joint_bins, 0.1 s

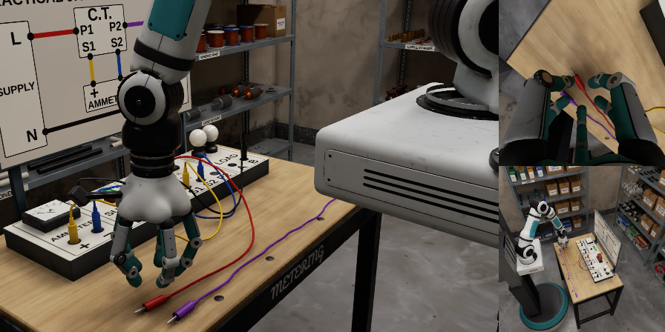R joints -38 35 124 11 19 118, 386 278 859, 0 7 -100, 0 -100 -7, 46, tips 0 -32 146, 28 -9 146, 18 24 146, -18 24 146, -28 -9 146. Torso joints 739. Base. Camera -137 677 1267, 61 -71 -36, -76 -65 -1

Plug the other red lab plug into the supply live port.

128 129 128 128 126 135 79 128 128 128 128 128 128 128 128 128 128 128 128 128 128 128 128 128 128 128
